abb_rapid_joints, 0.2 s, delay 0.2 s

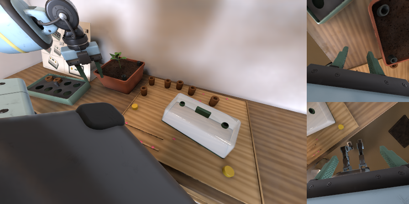R joints 137 32 -59 120 -56 115 -81, 339 -137 271, 0 0 -100, 0 -100 0, 110. L joints 105 111 -56 126 -75 100 -86, 288 508 140, 0 1 -100, 97 -25 0, 50. Torso joints 329. Base. Head 46 48. Camera 194 57 409, 47 48 -74, 72 -70 0
T_ROB_R: MoveAbsJ [137.5,32.3,-58.9,120.1,-56.4,115.1,-80.8], vmax, fine, tool0;
T_ROB_R: g_MoveTo 110.0;
T_ROB_L: MoveAbsJ [105.0,110.6,-56.4,125.7,-75.5,100.5,-86.3], vmax, fine, tool0;
T_ROB_L: g_MoveTo 49.9;
Set_torso [329.3];
Set_base [0.0,0.0,0.0];
Set_head [45.7,47.6];

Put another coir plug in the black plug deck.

T_ROB_L: MoveAbsJ [103.3,94.2,-48.6,130.5,-74.1,106.0,-80.0], vmax, fine, tool0;
